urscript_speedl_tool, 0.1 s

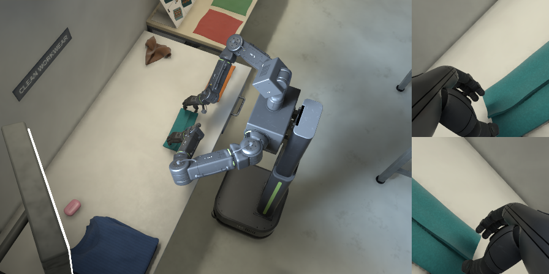R -33 1771 1162, -6 100 1, -95 -6 32, 43, tips 13 11 105, 18 67 105, 3 67 105, -11 67 102, -24 69 92. L -101 1770 956, -6 100 1, 95 6 -31, 44, tips 13 -11 105, 18 -68 105, 3 -67 105, -10 -68 102, -23 -69 92. Base. Camera 2641, 3 87 49, 100 -3 0

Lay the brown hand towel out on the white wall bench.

speedl(in_tool([0.003, 0.000, -0.019, 0.00, 0.00, 0.00]), a=5) # right
rq_move(117) # right
set_thumb([0.000, 0.000, 0.000]) # right
set_index([0.000, 0.000, 0.000]) # right
set_middle([0.000, 0.000, 0.000]) # right
set_ring([0.000, 0.000, 0.000]) # right
set_little([0.000, 0.000, 0.000]) # right
speedl(in_tool([0.001, 0.000, -0.020, 0.00, 0.00, 0.00]), a=5) # left
rq_move(117) # left
set_thumb([0.000, 0.000, 0.000]) # left
set_index([0.000, 0.000, 0.000]) # left
set_middle([0.000, 0.000, 0.000]) # left
set_ring([0.000, 0.000, 0.000]) # left
set_little([0.000, 0.000, 0.000]) # left
set_base([0.000, 0.000, 0.00])
